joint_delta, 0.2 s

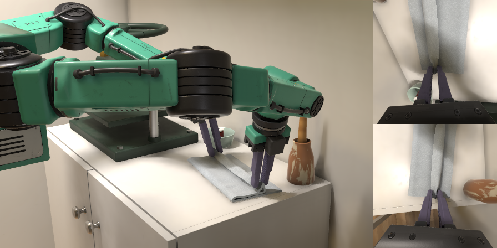R joints 94 41 -113 64 -63 62 -66, 552 -151 834, 10 29 -95, 98 -16 5, 12. L joints 100 18 -118 83 88 -61 148, 584 60 831, 26 1 -96, -95 15 -26, 12. Torso joints 693. Camera -78 -894 1272, 50 81 -31, 85 -53 -3

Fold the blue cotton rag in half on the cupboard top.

R512503480513511490502518 L506507500515498498507518 T501
